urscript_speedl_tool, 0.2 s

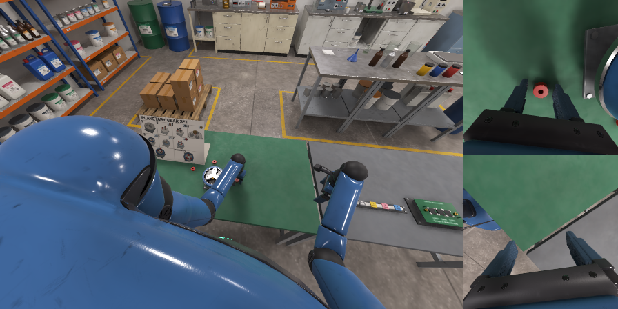R 424 698 288, -2 100 8, 55 -6 84, 94. L 32 892 445, 0 100 0, -88 0 47, 49. Base. Camera 907, 0 81 59, 100 0 0

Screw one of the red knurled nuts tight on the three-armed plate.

speedl(in_tool([0.000, 0.000, 0.000, 0.00, 0.00, 0.00]), a=5) # right
rq_move(0) # right
speedl(in_tool([0.000, 0.000, 0.000, 0.00, 0.00, 0.00]), a=5) # left
rq_move(186) # left
set_base([0.000, 0.000, 0.00])
